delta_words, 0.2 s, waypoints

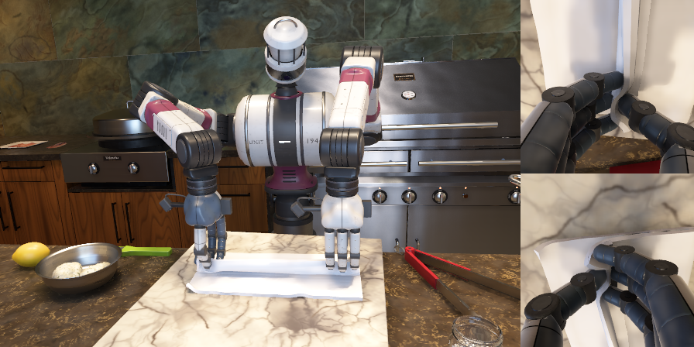R -128 376 796, 0 100 1, 19 0 98, 1, tips 0 -9 145, 23 -3 144, 0 10 148, -23 0 145. L 142 377 744, 0 100 1, 19 -1 98, 2, tips 0 19 144, 23 5 144, 0 -1 146, -23 6 143. Camera 436, -1 24 97, 100 5 0

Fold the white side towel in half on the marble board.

R left 2 down 4 near 7 tipaway 0 close 1t500516492i500499499m500487495r500496498 L left 1 down 3 near 6 tipaway 0 close 2t500487495i500503498m500509496r500500500
